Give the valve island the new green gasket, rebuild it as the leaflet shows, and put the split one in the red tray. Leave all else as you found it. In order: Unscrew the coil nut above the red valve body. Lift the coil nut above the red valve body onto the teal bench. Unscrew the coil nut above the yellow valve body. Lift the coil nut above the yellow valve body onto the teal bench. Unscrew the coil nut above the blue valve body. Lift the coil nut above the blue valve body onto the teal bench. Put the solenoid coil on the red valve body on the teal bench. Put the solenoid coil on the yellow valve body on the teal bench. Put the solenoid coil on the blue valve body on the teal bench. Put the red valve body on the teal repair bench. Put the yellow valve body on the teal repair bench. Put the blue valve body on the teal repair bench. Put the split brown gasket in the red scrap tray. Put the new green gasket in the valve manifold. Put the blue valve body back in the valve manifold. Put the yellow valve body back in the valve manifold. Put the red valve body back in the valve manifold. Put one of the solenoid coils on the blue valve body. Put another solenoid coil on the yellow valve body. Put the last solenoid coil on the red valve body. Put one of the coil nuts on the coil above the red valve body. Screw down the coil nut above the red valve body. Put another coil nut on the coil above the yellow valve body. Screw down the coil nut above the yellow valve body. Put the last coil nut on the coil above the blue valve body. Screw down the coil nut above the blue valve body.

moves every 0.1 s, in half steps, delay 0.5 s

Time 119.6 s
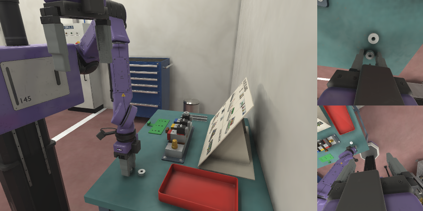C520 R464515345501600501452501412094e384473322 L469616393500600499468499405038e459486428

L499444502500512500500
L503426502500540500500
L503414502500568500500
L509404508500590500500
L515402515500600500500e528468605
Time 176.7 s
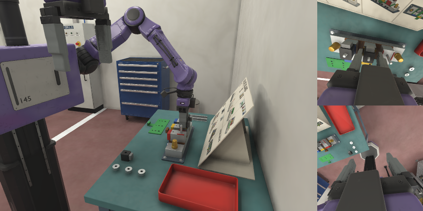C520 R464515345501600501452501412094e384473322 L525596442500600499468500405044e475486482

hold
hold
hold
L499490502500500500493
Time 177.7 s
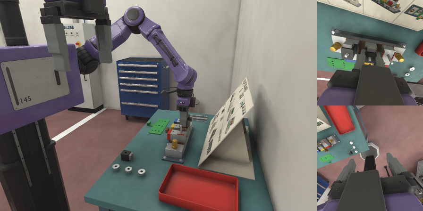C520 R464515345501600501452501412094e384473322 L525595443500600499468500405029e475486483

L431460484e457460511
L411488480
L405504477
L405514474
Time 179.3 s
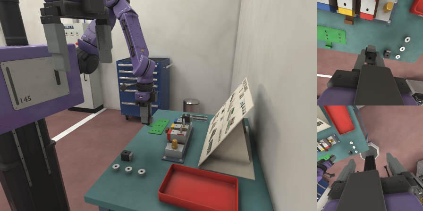C520 R464514345501600501452501412094e384473322 L481587432501600500468500405029e455466477

L492568498
L498560499
L498554499
L500546500
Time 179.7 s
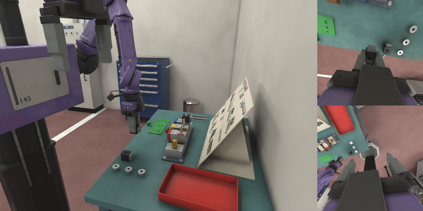C520 R464514345501600501452501412094e384473322 L471596430500600500468500405029e455466467

L500538500
L499528502
L499520502
L500512500
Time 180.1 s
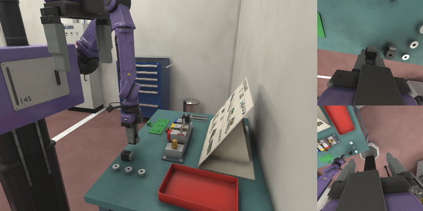C520 R464515345501600501452501412094e384473322 L470608430500600500469500405029e460472454

hold
hold
hold
L500500500500500500515
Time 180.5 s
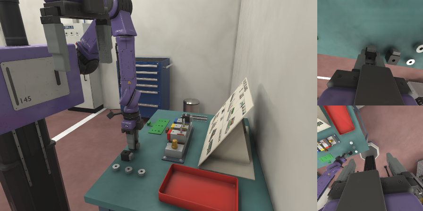C520 R464515345501600501452501412094e384473322 L470614430500600500468500405029e462476445

hold
hold
hold
hold
hold
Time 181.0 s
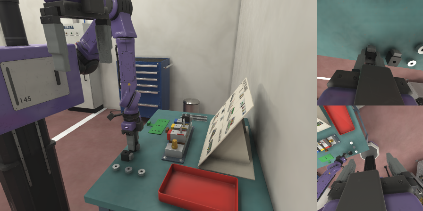C520 R464515345501600501452501412094e384473322 L470615430500600499468500405029e462478444

L500486500
L498474499
L497456501
L497444501
L501428503
L507416504e475454605
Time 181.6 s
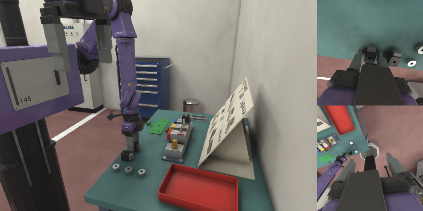C520 R464515345501600501452501412094e384473322 L470615430500600499468500405044e462477444

L521406507
L536404513
L558418523
L575436533
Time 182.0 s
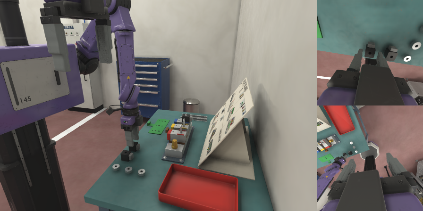C520 R464515345501600501452501412094e384473322 L470606430500600499469500405044e459471453

L591458542
L598472546e517522567
L601478550
L601480552
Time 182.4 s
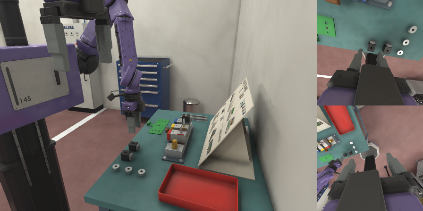C520 R464514345501600501452501412094e384473322 L473592431501600499468499405044e456466468

L601482552
L604482552e523532536
L602482551
L602484551
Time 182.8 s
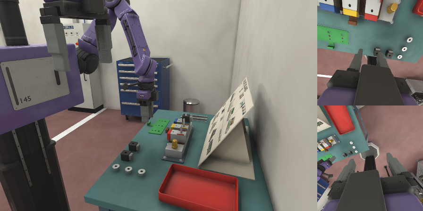C520 R464515345501600501452501412094e384473322 L488585437500600499468499405044e456467483

L599486549
L595492544
L584504538e536536506
L572520531
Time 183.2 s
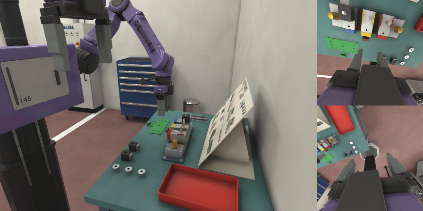C520 R464515345501600501452501412094e384473322 L505582446500600499468499405044e460472491

L552538522
L533550514
L515556506
L505554503
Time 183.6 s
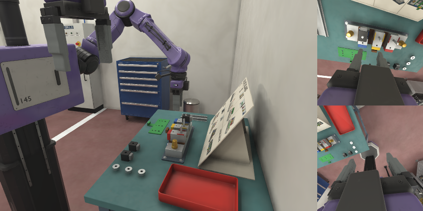C520 R464514345501600501452501412094e384473322 L521580453500600499468499405044e464478494

L502546501
L500538500
L500530500e512516500
L498522499
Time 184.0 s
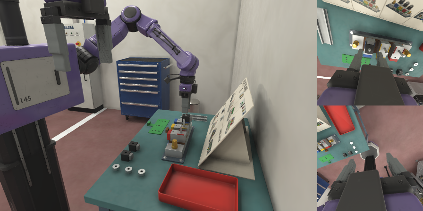C520 R464515345501600501452501412094e384473322 L530586457500600499468499405044e470484494

L500512500
hold
hold
hold
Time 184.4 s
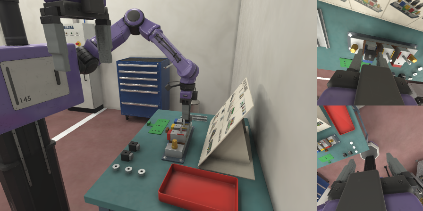C520 R464514345501600501452501412094e384473322 L530594457500600500468500405044e474488492

L498500499
L498500499500500500493
hold
L500500500500500500493
hold
L500500500500500500493
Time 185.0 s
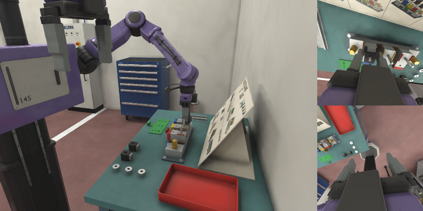C520 R464515345501600501452501412094e384473322 L530596457500600500468500405044e475489492

hold
L500500500500500500493
L500500500500500500504
hold
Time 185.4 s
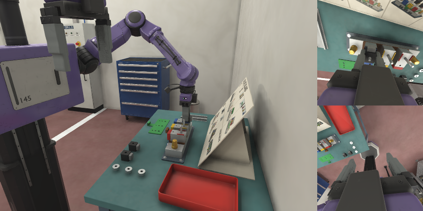C520 R464515345501600501452501412094e384473322 L530596457500600500468500405030e475489492

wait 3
L500488500
L500476500
L498458499
L498444499
L495428497
L489420496e467466514
L462434490
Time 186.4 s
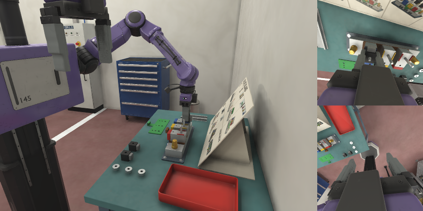C520 R464515345501600501452501412094e384473322 L530595457500600499468500405029e474488492

L434458486
L413486483
L402504482
L399514480e463470505
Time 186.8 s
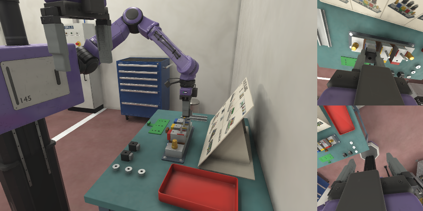C520 R464515345501600501452501412094e384473322 L530587457500600499468500405029e471485493

L399518480
L401518481
L402518482
L403520480
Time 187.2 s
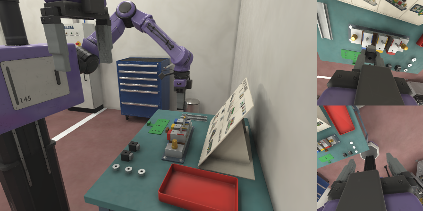C520 R464515345501600501452501412094e384473322 L521579455501600499468500405029e464478496

L404522483e475478484
L405526481
L409534483
L419548484
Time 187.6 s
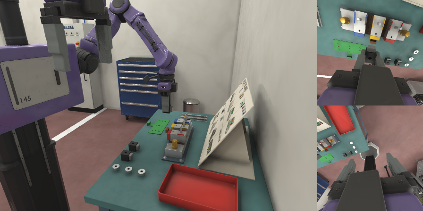C520 R464515345501600501452501412094e384473322 L505582452501600500468500405029e458473496

L432562487
L451570489e538508425
L467574493
L484572496
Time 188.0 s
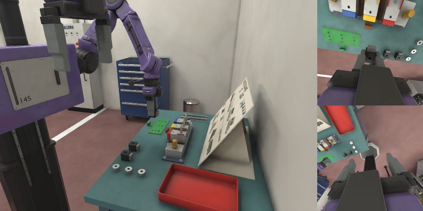C520 R464515345501600501452501412094e384473322 L487586449501600500468500405029e453467491

L492566498
L498560499
L498552499
L500544500
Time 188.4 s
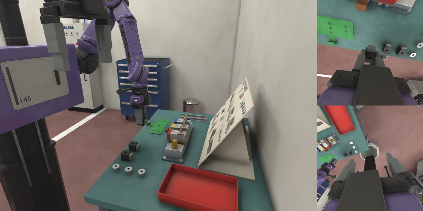C520 R464514345501600501452501412094e384473322 L476596447500600500468500405029e458468478

L502538501
L502530501
L502522501
hold
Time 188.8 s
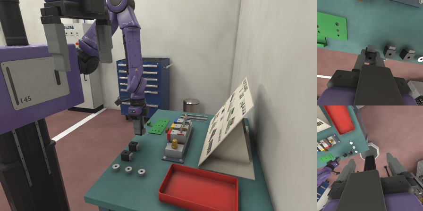C520 R464515345501600501452501412094e384473322 L475606446500600500469500405029e463471468

hold
L500500500
hold
hold
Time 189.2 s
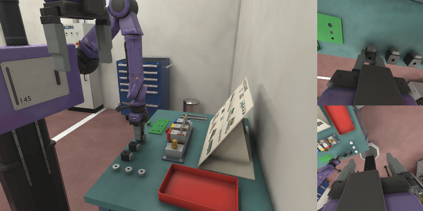C520 R464515345501600501452501412094e384473322 L475614446500600500468500405029e467477457

L500500500500500500515
hold
hold
hold
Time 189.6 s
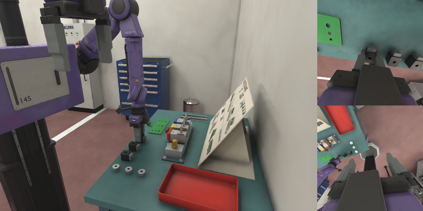C520 R464514345501600501452501412094e384473322 L475615446500600500468500405029e467477456

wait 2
L500488500500500500504
L500476500
L500456500
L500442500e473464588
L503424499
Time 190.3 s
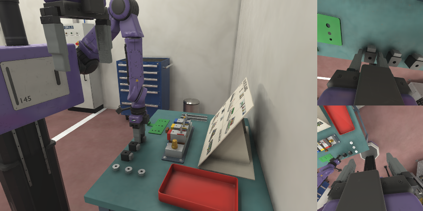C520 R464515345501600501452501412094e384473322 L475615446500600500468500405044e467477456

L508410498
L523404492
L544406483
L568422474e483502566
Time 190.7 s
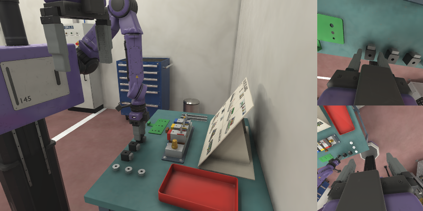C520 R464515345501600501452501412094e384473322 L475609446500600499468500405048e465473464

L586440466
L598456464
L604466462e539528496
L607470461
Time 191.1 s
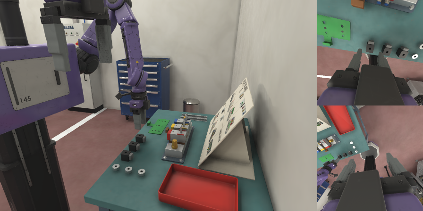C520 R464514345501600501452501412094e384473322 L478596446501600499469500405048e458468479

L605472460
L602480461
L593496461
L572524469e548542467
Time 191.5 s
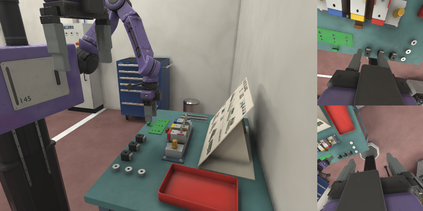C520 R464514345501600501452501412094e384473322 L492586440500600500468500405048e457469487

L549552482
L525568491
L511572497
L501564498
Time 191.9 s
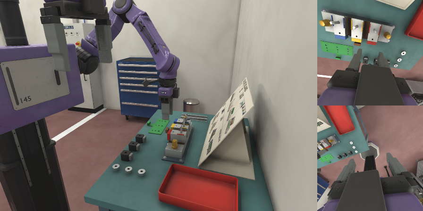C520 R464514345501600501452501412094e384473322 L511582433500600500468500405048e467476482

L498558499
L498548499
L498540499
L499532497
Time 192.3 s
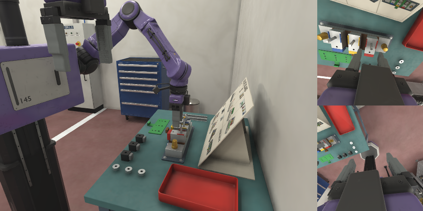C520 R464515345501600501452501412094e384473322 L517590430499600500468500405048e472481478

L498524499
L498514499
hold
hold
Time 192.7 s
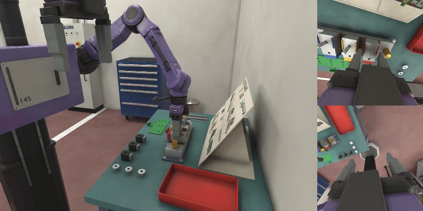C520 R464515345501600501452501412094e384473322 L517599430500600500468500405048e476486475

hold
L500500500500500500493
hold
L500500500500500500493
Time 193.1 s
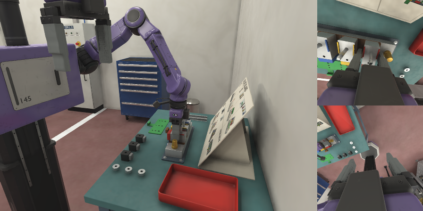C520 R464515345501600501452501412094e384473322 L517603430500600500468500405048e478488473

hold
L500500500500500500493
hold
hold
L500500500500500500504
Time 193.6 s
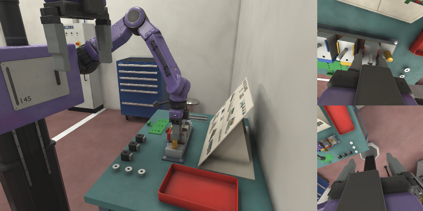C520 R464515345501600501452501412094e384473322 L517603430500600500468500405037e478488473

hold
hold
hold
hold
L500498500
L498494499
L498490499
L498488499
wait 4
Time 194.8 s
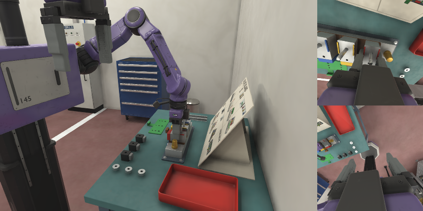C520 R464515345501600501452501412094e384473322 L517603430500600500468500405038e477488473

L498486499
L498474499e492490514
L498462499
L500456500
L500454500
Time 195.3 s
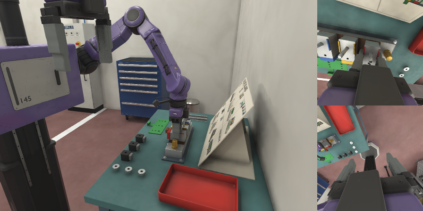C520 R464515345501600501452501412094e384473322 L517602430500600500468500405038e477487473

L500452500
L499452502
L499452502
L499452502
